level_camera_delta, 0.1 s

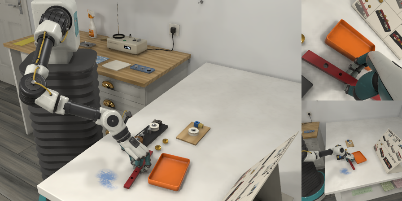R -39 811 969, 0 100 0, 91 0 -41, 20, tips 14 29 125, 23 64 125, 6 64 125, -10 43 56, -22 42 51. Base. Camera 825, 0 47 88, 100 -1 0

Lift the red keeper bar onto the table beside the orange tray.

R500500500500500500514t500491500i500509500m500509500r500499502l500499501 B500500500
